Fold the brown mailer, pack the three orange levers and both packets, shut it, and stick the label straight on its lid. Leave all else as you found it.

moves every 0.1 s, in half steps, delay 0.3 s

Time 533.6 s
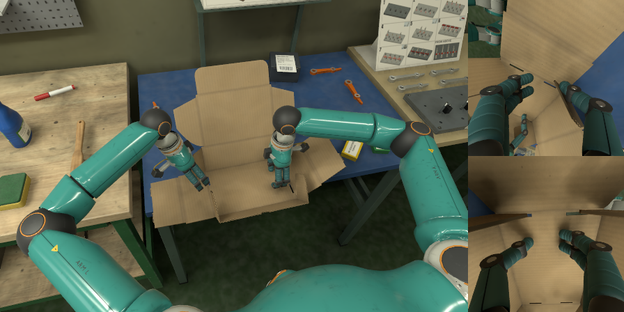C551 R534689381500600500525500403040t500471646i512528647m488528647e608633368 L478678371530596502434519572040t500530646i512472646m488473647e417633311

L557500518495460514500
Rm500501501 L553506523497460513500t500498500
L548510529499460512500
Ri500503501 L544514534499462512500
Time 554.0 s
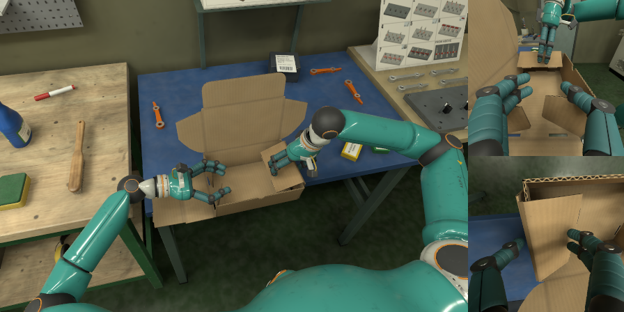C551 R542675378480596517404484475068t500457646i512541647m488542647e626637363 L494671364595518525525505403046t500532645i512467646m488471646e411669281

R502510501t500505500m500495500
R502510501501500498500t500505500m500495500
R502512504502500497500t500505500m500499500
R504512505501500496500t500505500
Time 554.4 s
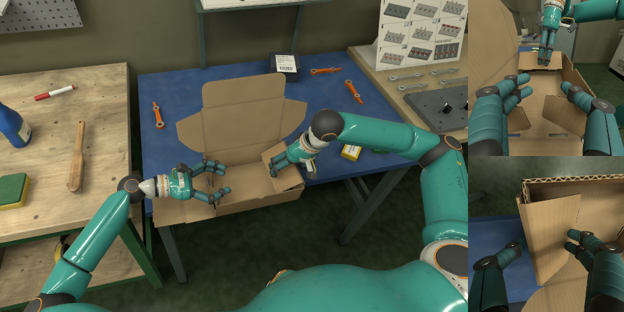C551 R542677378480596517404484475060t500462646i512542646m488536647e626639363 L494671364595518525525505403046t500532645i512467646m488471646e411669281

R504510505501500496500t500505500
R504510505502500494500t500505500
R504510505502500494500t500505500
R505510506502502494500t500506500
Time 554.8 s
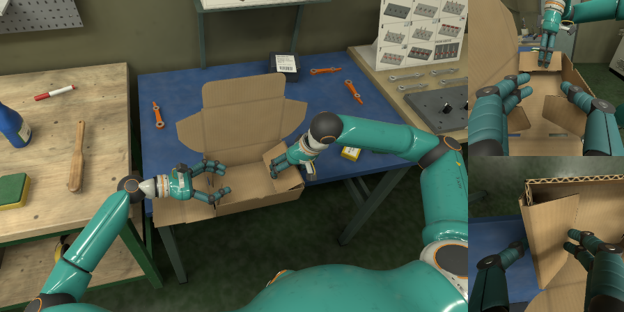C551 R543679378482597518404487475054t500468646i512542646m488536647e626639363 L494671364595518525525505403046t500532645i512467646m488471646e411669281

R505512506t500506500
R505510506501500496500t500506500m500499500
R506510505502500494500t500506500m500499500
R506510505t500506500m500499500
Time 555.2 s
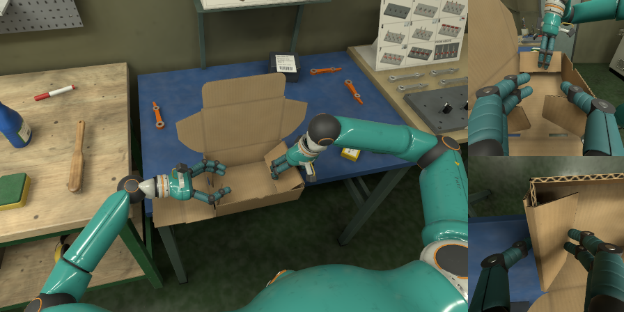C551 R544681379485597520404490475049t500473646i512542646m488537647e626639363 L494671364595518525525505403046t500532645i512467646m488471646e411669281

R505512506502502494500t500506500m500499500
R505512506502502494500t500506500m500500501
R505512506502500494500t500506499
R508512506502500494500t500505498i500495500m500495500
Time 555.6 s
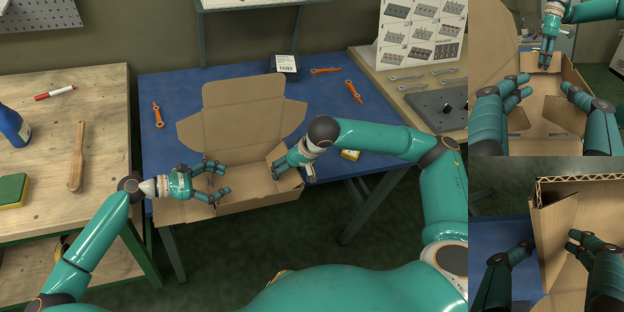C551 R545682379487597521404492475043t500481646i512543646m488538646e626639363 L494671364595518525525505403046t500532645i512467646m488471646e411669281

R507512508500502493500i500493500m500493499
R508514509502502491500m500492499
hold
R511512509503502492500
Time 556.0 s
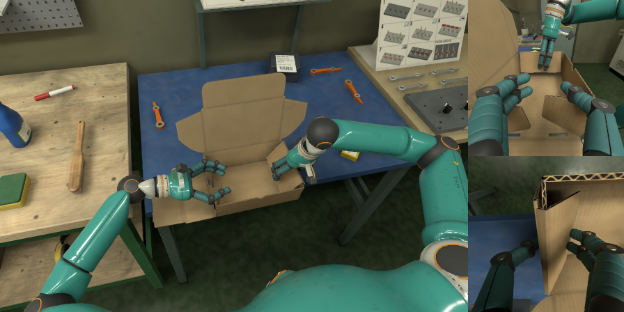C551 R546682380489597523403495474039t500486645i512544646m488540647e626639363 L494671364595518525525505403046t500532645i512467646m488471646e411669281

hold
hold
Rt500501500
hold
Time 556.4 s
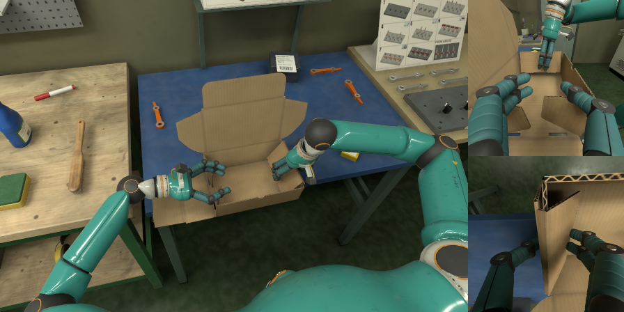C551 R546683380492597524403498474038t500486644i512543646m488539646e625639364 L494671364595518525525505403046t500532645i512467646m488471646e411669281

R508512506
R512512507
R515512509
R518512509t500502499i500494500m500494500
R515512507i500495500
R512510504
hold
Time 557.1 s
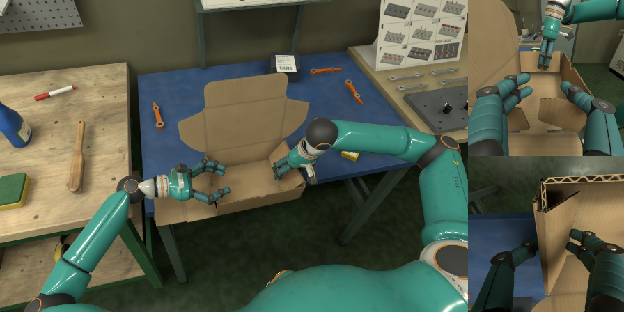C551 R547683381492597524403498475037t500487645i512543646m488539646e626639363 L494671364595518525525505403046t500532645i512467646m488470646e411669281

hold
hold
R504510505
R499510504
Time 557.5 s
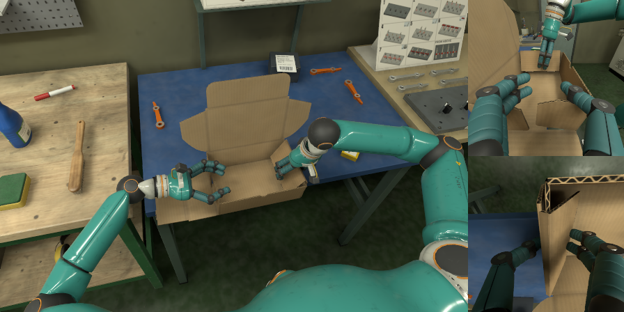C551 R549683381492597524403498475037t500488644i512544646m488540646e627639363 L494672364595518525525505403046t500532645i512467646m488470646e411669281

R495510504498502496500
R494510505
Rt500502499m500496501
R496508505t500504499i500497501
Rt500506498i500497501
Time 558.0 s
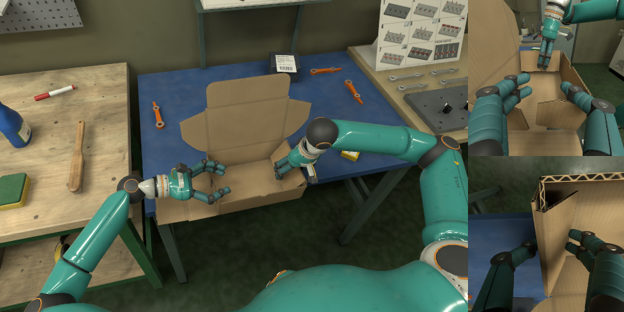C551 R548683381493597524403499475036t500486644i512542646m488538646e625639363 L494672364595518525525505403046t500532645i512467646m488470646e411669282

Ri500496500m500496500
Rt500508497m500495500
Rt500510497i500494500m500493500
hold
Rt500511496i500493500m500492500
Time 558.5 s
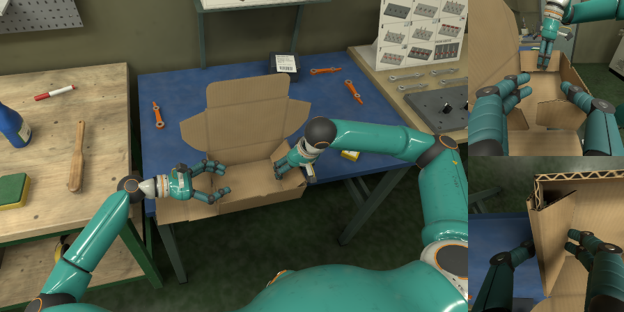C551 R547683381493597524403499476036t500486644i512541646m488537646e625639364 L494672364595518525525505403046t500532645i512467646m488470646e411669282

hold
Rt500512495i500492500m500491499
R498508503t500510496i500494500m500493499
Rt500503499i500498500m500498500
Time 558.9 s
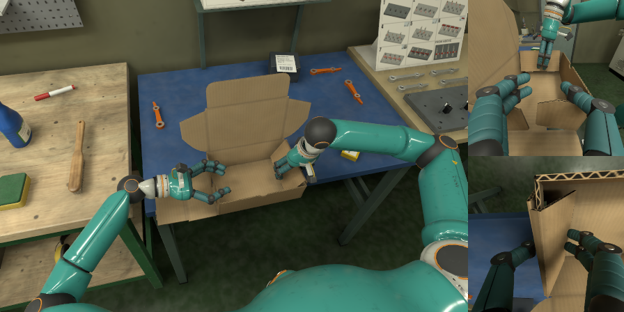C551 R547683381493597524403499476035t500486644i512540646m488536646e625639364 L494672364595518525525505403046t500532645i512467646m488470646e411669281

R498506503t500499500i500501500m500501500
R494498501498500503500t500498500i500503500m500503500
R493490500497500508500t500497500i500504500m500504500
R492486497495500509500t500497500i500505500m500505500
